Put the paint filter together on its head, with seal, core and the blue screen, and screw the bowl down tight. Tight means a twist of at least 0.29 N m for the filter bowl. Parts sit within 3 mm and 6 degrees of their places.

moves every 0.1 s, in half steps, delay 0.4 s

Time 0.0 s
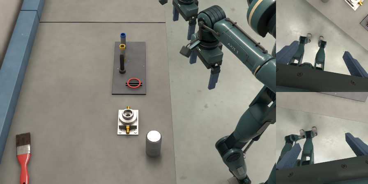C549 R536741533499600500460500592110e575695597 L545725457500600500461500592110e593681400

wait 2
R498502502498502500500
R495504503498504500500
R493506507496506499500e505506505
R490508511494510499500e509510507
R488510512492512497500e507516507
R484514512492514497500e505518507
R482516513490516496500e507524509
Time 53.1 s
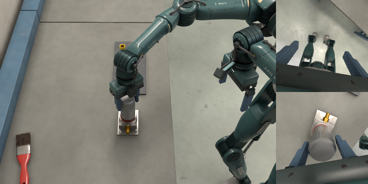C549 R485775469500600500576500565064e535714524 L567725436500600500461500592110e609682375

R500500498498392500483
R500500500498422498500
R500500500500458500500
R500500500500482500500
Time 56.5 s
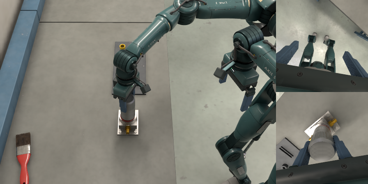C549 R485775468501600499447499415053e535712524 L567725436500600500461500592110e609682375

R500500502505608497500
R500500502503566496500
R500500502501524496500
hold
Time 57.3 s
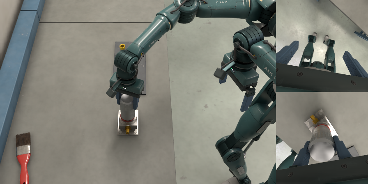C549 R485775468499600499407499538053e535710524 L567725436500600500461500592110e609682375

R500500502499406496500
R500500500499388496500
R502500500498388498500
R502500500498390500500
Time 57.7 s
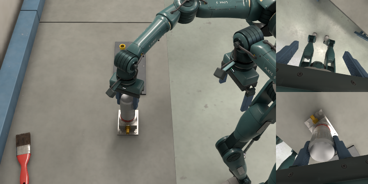C549 R485775468499600500407499538053e535710524 L567725436500600500461500592110e609682375

R500500500498390500500
R500502500500390500500
R500500500500390500500
R500500500498390500500
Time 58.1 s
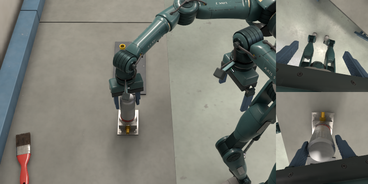C549 R485775468501600500407501463064e535712523 L567725436500600500461500592110e609682375

R500500500498390500500e500498500
R500500502498390500500
R500498500498390500500
R500500500498390500500
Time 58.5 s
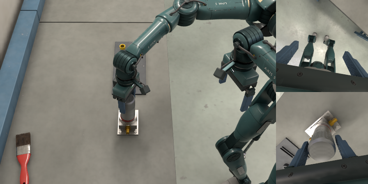C549 R485775468501600501465501406064e535713523 L567725436500600500461500592110e609682375

R500502500498390500500
R498500500498390500500
R500500500500390500500
R500500500500390500500
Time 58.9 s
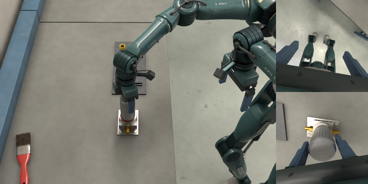C549 R485775469500600500546500411064e535713523 L567725436500600500461500592110e609682376

R500500500498390500500
R500500500498390498500
R500500500498390498500
R500500498498390500500
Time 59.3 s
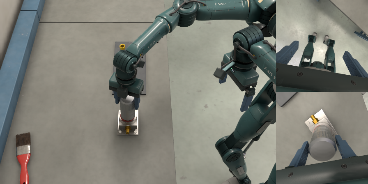C549 R485775468500600501597500475064e535714524 L567725436500600500461500592110e609682376

R500500500498390500500
R500500500498390500500
R500500500498394500483e502496502
R500500500500424500500
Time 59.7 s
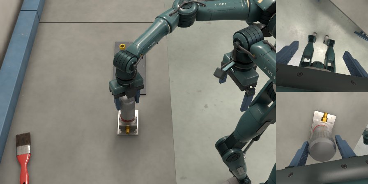C549 R485775468500600500584500555064e535715524 L567725436500600500461500592110e609682376

R500498500500458500500
R500500500500482500500
hold
R500500500500500500492
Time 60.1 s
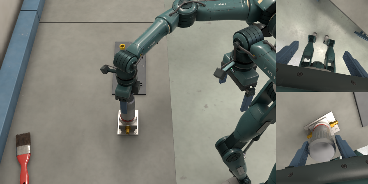C549 R485775469500600500517500599061e535715524 L567725436500600500461500592110e609682376

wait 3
R500500500500546500490
R500500500502592500500
R500500500502608500500
R500500500502610500500
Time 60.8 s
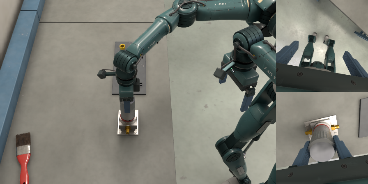C549 R485775468500600500498500600054e535715524 L567725436500600500461500592110e609682375

R500500500504612501500
R500500500504612501500
R500500500504612499500
R500500500504612499500
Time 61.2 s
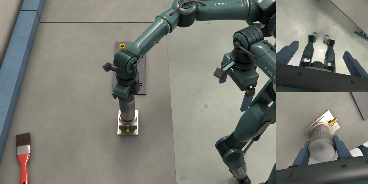C549 R485775468500600499550501586054e535715524 L567725436500600500461500592110e609682375

R500500500504612499500
R500500500502610498500e500492490
R498500500502612498500
R498500500502612498500
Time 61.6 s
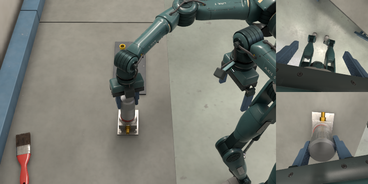C549 R485775469499600500598501520054e535714525 L567725436500600500461500592110e609682375

R498500500502610498500
R498500500502606500500
R498500500502584500500
R498500500502560500500
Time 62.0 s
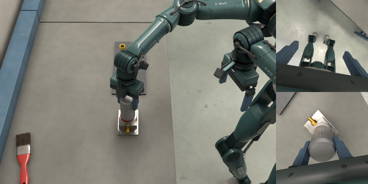C549 R485775469500600500580500440054e535713524 L567725436500600500461500592110e609682376

R498500500502548500500
R498500502502546500500
R498500502504546499500
R498500502504548499500
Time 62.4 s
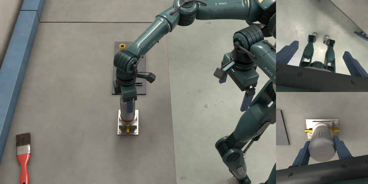C549 R485776468501600500518500402054e535713524 L567725436500600500461500592110e609682376

R498500502504546499500
R498500502504544499500
R500500500500498500500
hold
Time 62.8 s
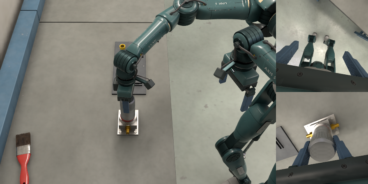C549 R485776468501600499482499402054e535713524 L567725436500600500461500592110e609682376

hold
hold
hold
R502500498500504500500
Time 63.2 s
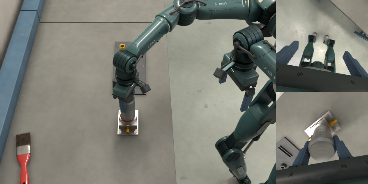C549 R485776468501600499463499407054e535713524 L567725436500600500461500592110e609682376

R502500498500512500500
R502500498500518500500
R500500498500520500500
R500500500
R500500500500506500500
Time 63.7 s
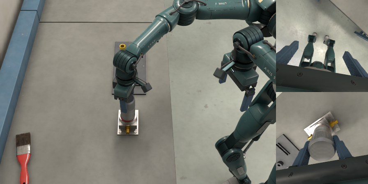C549 R485776468501600499465499406053e535713524 L567725436500600500461500592110e609682376

hold
hold
R500500500500510500500
R500500500500518500500
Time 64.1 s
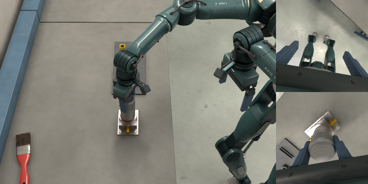C549 R485776468501600499456499410053e535713524 L567725436500600500461500592110e609682376

R500500500502522500500
R500500500502524500500
hold
hold
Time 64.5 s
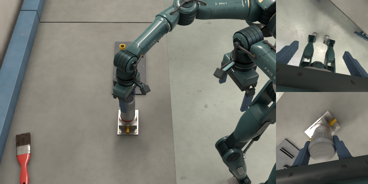C549 R485776468501600499453499412053e535713524 L567725436500600500461500592110e609682376

hold
R500500500500508500511
hold
hold
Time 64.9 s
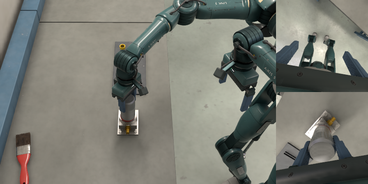C549 R485776468500600499444499417053e535712524 L567725436500600500461500592110e609682376

hold
R498486500502500500526
R498462500
R504434501
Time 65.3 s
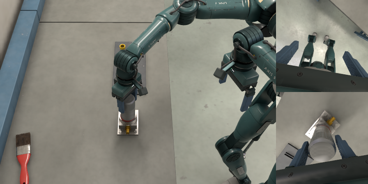C549 R485776468500600498442499419064e535712524 L567725436500600500461500592110e609682376

R514412502
R532410503
R554420505
R562442506
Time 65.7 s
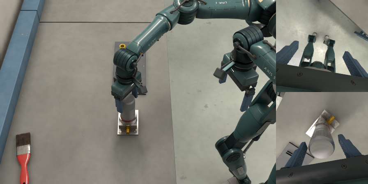C549 R485772468500600499441500419082e535711524 L567725436500600500461500592110e609682376

R554462506
R536480504
R514494502
hold
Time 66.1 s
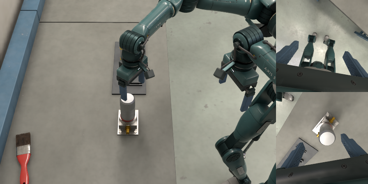C549 R492754469500600499441499419090e536701530 L567725436500600500461500592110e609682376

R500500500
hold
hold
hold
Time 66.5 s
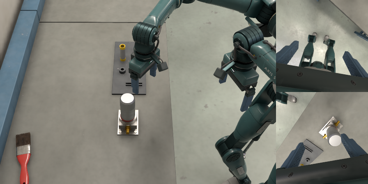C549 R500748470500600499441499419090e537697535 L567725436500600500461500592110e609682376

hold
hold
hold
hold
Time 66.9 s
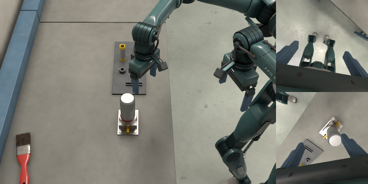C549 R500748470500600499441500419090e537697535 L567725436500600500461500592110e609682376

hold
hold
hold
hold
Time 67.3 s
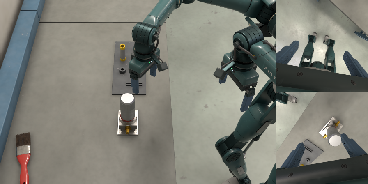C549 R500748470500600499441500419090e537698535 L567725436500600500461500592110e609682376

done
